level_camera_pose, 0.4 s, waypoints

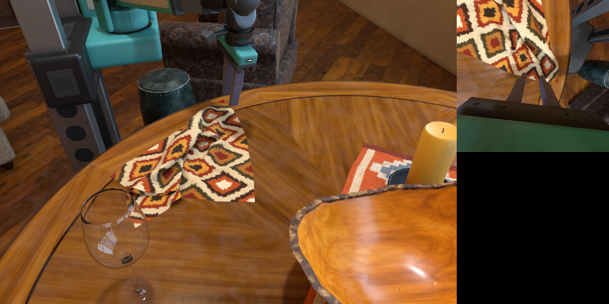R -20 482 858, -15 98 15, -39 -20 90, 36. Camera 580, -3 62 79, 100 5 0
R495621465485598515461480590036

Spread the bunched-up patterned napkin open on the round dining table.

R503621428493600506486493599036
